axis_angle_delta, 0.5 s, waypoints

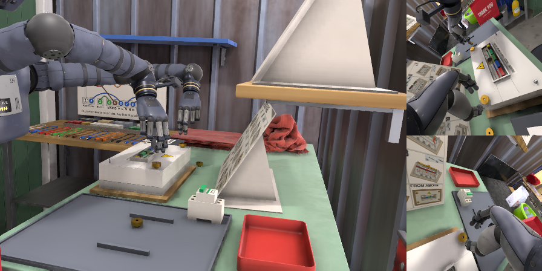R 574 -37 970, 0 0 -100, 54 -84 0, 33, tips 15 23 124, 24 71 126, 6 71 125, -10 40 66, -21 39 59. L 609 242 969, 0 -1 -100, -5 100 -1, 34, tips 14 -22 124, 24 -71 125, 6 -72 125, -10 -40 66, -21 -39 60. Base. Camera 774 -968 1192, -8 98 -19, 99 9 5

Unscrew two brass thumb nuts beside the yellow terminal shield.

right position: -0.1 0.3 -3.5; rotation: 0.00 -0.02 -1.00 24.4; gripper: 3.4; thumb: 0.0 0.0 0.0; index: 0.0 0.0 0.0; middle: 0.0 0.0 0.0; little: -0.1 0.0 0.0
left position: -0.2 -0.3 -3.5; rotation: 0.02 -0.01 -1.00 25.1; gripper: 3.4; thumb: 0.0 0.0 0.0; index: 0.0 0.1 0.0; ring: 0.0 -0.1 0.0; little: 0.0 0.0 0.0
base: 0.0 0.0 0.0
